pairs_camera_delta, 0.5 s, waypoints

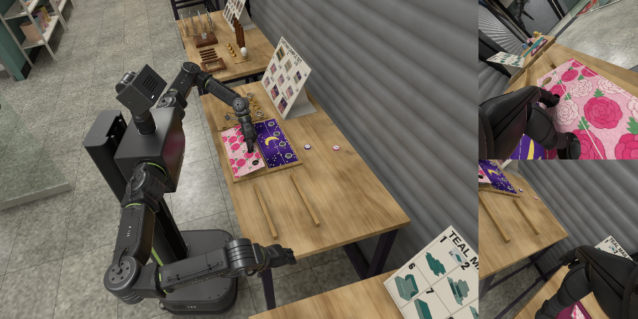R 100 303 919, 13 70 70, 84 -45 30, 81, tips 13 -10 103, 18 89 104, 3 89 105, -11 90 102, -24 88 86. L 45 -69 1556, 13 72 68, -27 -63 72, 45, tips 13 -12 104, 20 -72 106, 6 -68 105, -8 -36 48, -19 -35 43. Base. Camera 1065, -13 -71 -70

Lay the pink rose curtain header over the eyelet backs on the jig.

R: position x=+0 y=+0 z=+0 | L: position x=+0 y=+0 z=+0 grip=+13 thumb thumb_x=+0 thumb_y=+9 thumb_z=+0 index index_x=+0 index_y=-2 index_z=+0 middle middle_x=+0 middle_y=-5 middle_z=+1 ring ring_x=+0 ring_y=+2 ring_z=+7 little little_x=+1 little_y=+2 little_z=+5 | base forward=+0 left=+0 turn_left=+0.0
